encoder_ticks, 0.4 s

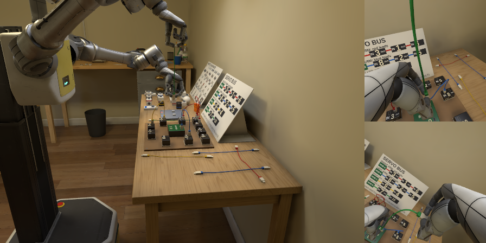R joints 117 56 -83 119 84 -80 90, 598 -49 1203, 0 0 -100, 100 0 0, 0, tips 18 40 122, 19 63 123, 7 48 68, -11 47 60. L joints 62 48 -62 126 46 -74 100, 595 20 967, -9 -43 -90, -99 0 10, 0, tips 18 -39 122, 19 -62 123, 7 -47 76, -11 -44 67. Torso joints 679. Base. Camera 488 -1171 1285, 12 93 -35, 99 -12 1
3374,2682,1100,3405,3003,1134,3075,0,18,40,122,19,63,123,7,48,68,-11,47,60,2756,2590,1348,3486,2575,1201,3181,0,18,-39,122,19,-62,123,7,-47,76,-11,-44,67,679,0,0,2048

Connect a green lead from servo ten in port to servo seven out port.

3369,2687,1101,3409,3000,1139,3077,0,20,59,113,22,46,113,7,48,68,-11,47,60,2759,2595,1350,3489,2578,1198,3179,0,21,-65,109,24,-38,107,7,-47,71,-11,-45,62,679,0,0,2048
